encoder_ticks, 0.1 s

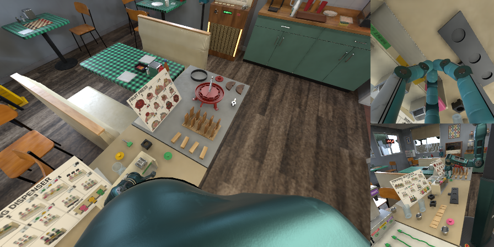R joints -41 -11 120 -37 -93 -119, 312 113 153, -1 -2 -100, -88 47 0, 0, tips 0 -6 154, 8 5 154, -8 5 154. Torso joints 839. Base. Head -25 55. Camera 95 -31 923, 52 -24 -82, -42 -91 0
1581,1923,3414,1623,991,698,0,0,-6,154,8,5,154,-8,5,154,839,0,0,2048,1763,2673

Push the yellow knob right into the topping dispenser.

1580,1927,3411,1623,991,698,0,0,7,146,-8,-5,143,6,-4,143,839,0,0,2048,1763,2673
